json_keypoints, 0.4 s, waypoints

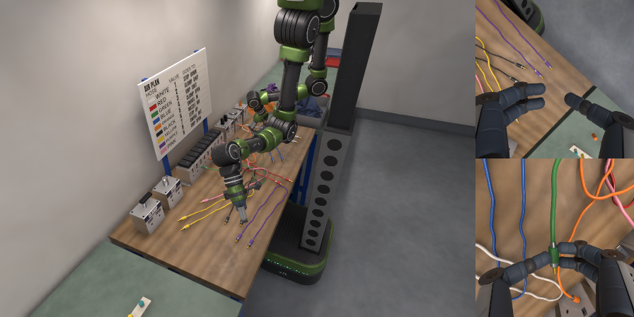R 332 -105 76, 13 12 -98, 69 70 18, 7, tips 0 -13 127, 12 12 131, -12 11 130. L 109 619 231, -14 -11 -99, -57 82 -1, 26, tips 0 22 129, 12 -21 130, -12 -21 130. Base. Camera -145 1180 969, 34 -71 -62, -91 -41 -3
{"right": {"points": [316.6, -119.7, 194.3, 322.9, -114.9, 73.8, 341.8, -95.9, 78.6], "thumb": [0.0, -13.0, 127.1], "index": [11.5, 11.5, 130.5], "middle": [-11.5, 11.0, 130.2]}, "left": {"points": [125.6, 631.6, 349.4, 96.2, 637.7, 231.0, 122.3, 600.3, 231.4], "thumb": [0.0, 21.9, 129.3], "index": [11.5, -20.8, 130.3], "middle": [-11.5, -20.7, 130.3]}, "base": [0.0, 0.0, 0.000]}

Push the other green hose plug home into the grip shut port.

{"right": {"points": [424.3, -81.0, 197.2, 427.2, -87.4, 77.0, 430.4, -67.7, 77.6], "thumb": [0.0, -1.9, 120.8], "index": [11.5, -0.1, 124.3], "middle": [-11.5, 0.1, 124.3]}, "left": {"points": [127.3, 632.1, 348.7, 97.7, 638.3, 230.4, 123.9, 600.6, 230.8], "thumb": [0.0, 22.7, 128.8], "index": [11.5, -21.5, 130.3], "middle": [-11.5, -21.3, 130.5]}}
